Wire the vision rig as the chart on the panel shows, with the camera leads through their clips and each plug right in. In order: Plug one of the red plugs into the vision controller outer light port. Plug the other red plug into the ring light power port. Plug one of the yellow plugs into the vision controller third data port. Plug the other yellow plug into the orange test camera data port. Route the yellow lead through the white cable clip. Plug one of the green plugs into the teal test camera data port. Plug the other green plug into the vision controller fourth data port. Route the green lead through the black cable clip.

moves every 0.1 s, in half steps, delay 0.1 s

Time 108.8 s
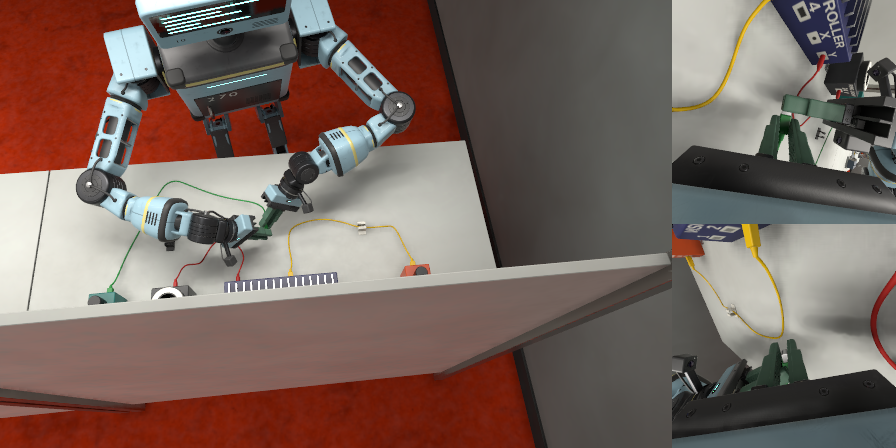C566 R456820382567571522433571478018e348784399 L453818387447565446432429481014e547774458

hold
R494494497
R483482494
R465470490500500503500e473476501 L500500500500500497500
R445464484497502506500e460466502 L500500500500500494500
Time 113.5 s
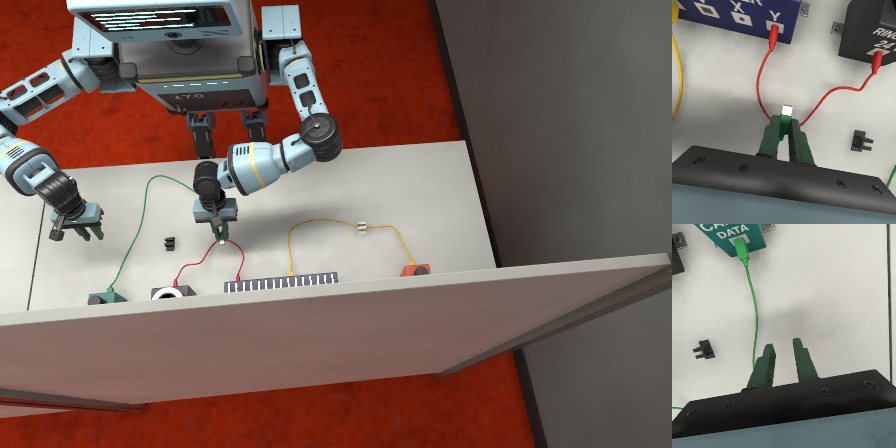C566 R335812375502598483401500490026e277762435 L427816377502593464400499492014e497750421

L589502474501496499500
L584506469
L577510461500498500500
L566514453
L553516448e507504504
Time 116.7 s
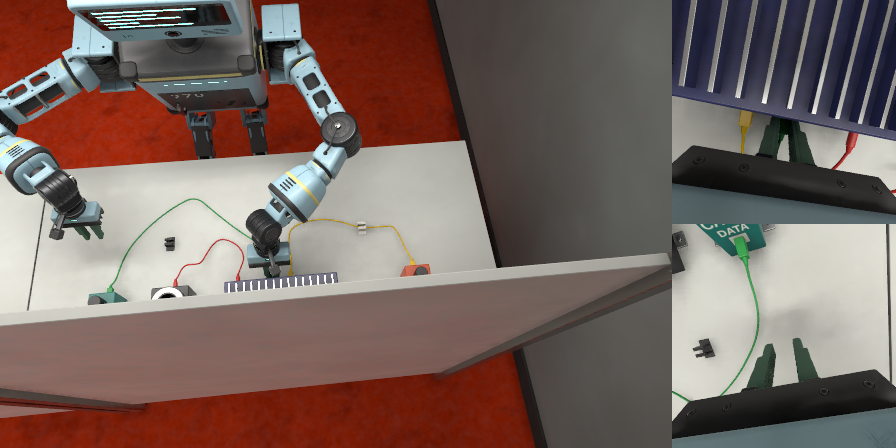C566 R335812375502598483401500490026e277762435 L462823349504594467401500490014e508756425

L500500503
L500500506
hold
hold
L500500503500500500514
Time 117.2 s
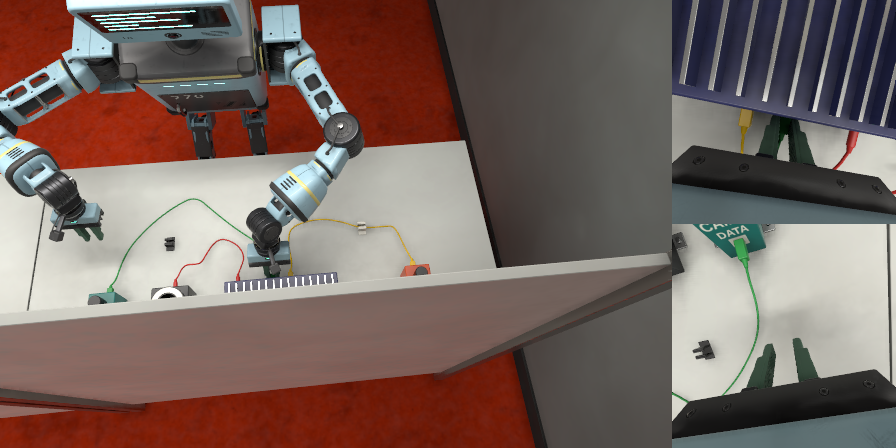C566 R335812374502599483401500490026e277762435 L462824349504593464401500490014e509756426

hold
hold
hold
hold
hold
R508504503506508500500 L498486507
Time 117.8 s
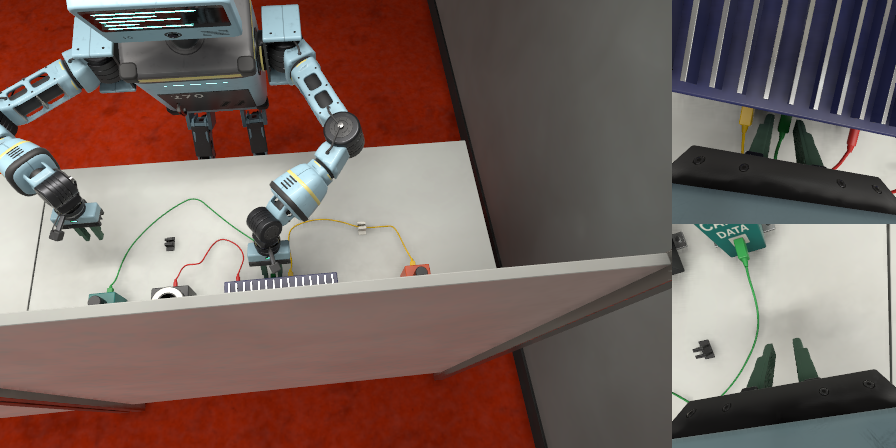C566 R335812375502599483401500490026e277762435 L462824350504593464401500490028e509756426

R518506507510518502500 L497470514
R531510512514528500500 L493454527501496501500
R539512515518538499497 L487448538504488501500
R542514518523540497500 L467456549508472500500
R544514516523540495500 L447476557513458502497
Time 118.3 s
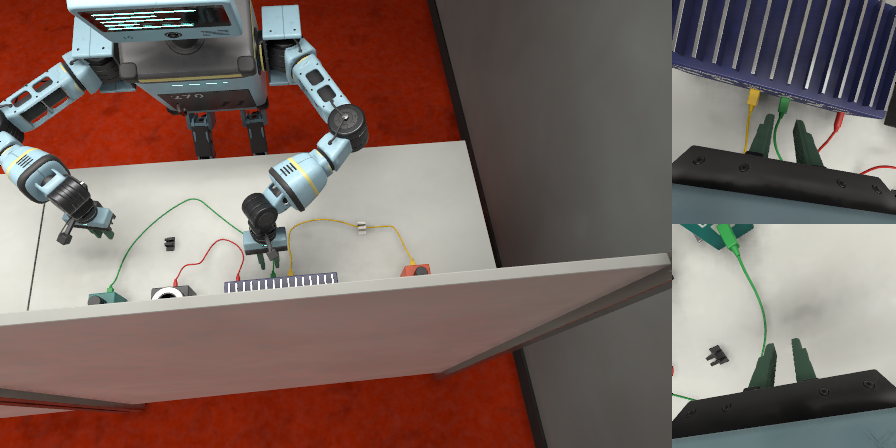C566 R343814377499600495401500514023e282763429 L459813357505594466401499483028e512751428

R544516516521540493500 L433492560514448503500
R544518516521540493500 L427502560514442506500e447492474
R542522515518536493500 L424506563514438509500e445494475
R537528512514532492497 L424506563515438510500
R524528507510520493500 L423504561514438511500
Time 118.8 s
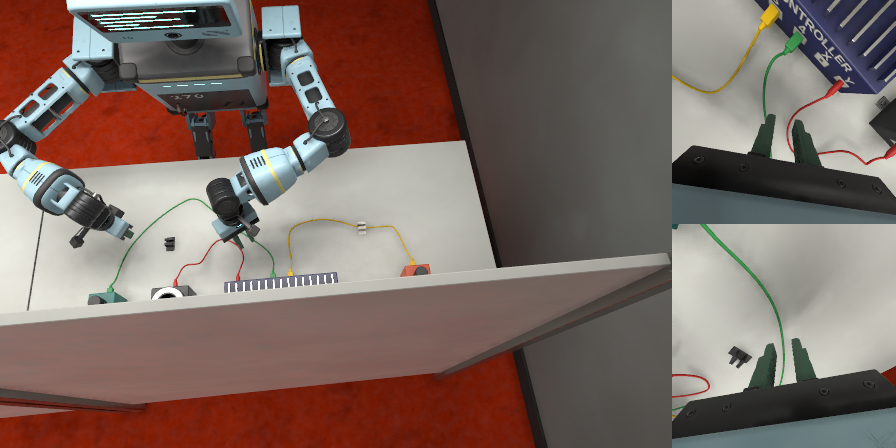C566 R355820382507599514413500549023e290767422 L440812374513598484423500436025e500747422

R510524502504508496500 L421504560510438513500
R503514500 L421506557508438514500
L420506558507438516497
L421504557505440517500
L421504557504440516500
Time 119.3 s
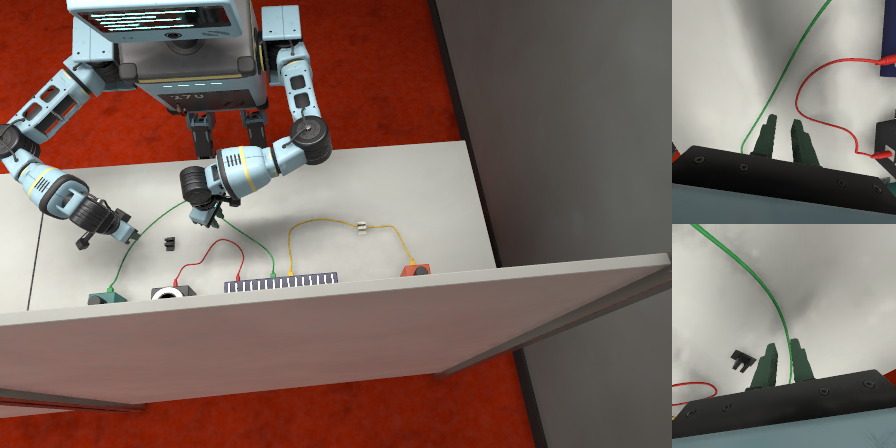C566 R357824382511598516416500555020e291770421 L418813390504600498472500404022e489750418

L420506556501438516500
L420506553500438517500e469502494
L420504553497438517500
L424506551496440516500
L432518544494446514500
